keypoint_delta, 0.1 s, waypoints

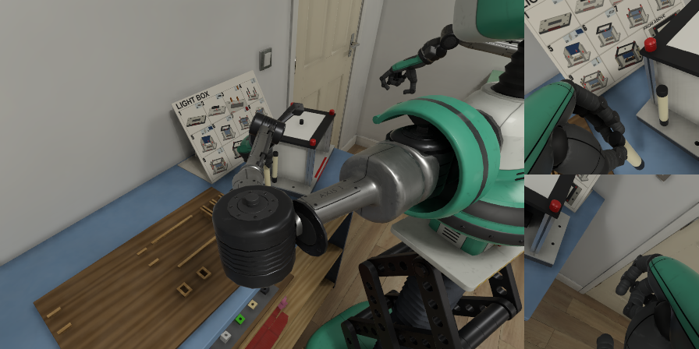R 464 413 1012, 0 100 0, -77 0 64, 30, tips 16 16 107, 16 78 108, 7 43 74, -10 40 66, -21 39 60. L 6 489 705, 25 95 21, 61 1 -80, 10, tips 15 -34 124, 23 -59 125, 7 -58 126, -10 -43 56, -22 -42 51. Base. Camera 1554, 0 60 80, 100 1 0

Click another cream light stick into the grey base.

R500500499504501498497501504t500500500i500500499m500500500r500500500l501500499 L559509527484499523490499503t502478492i498511496m499513494r500500500l500500500 B500499500
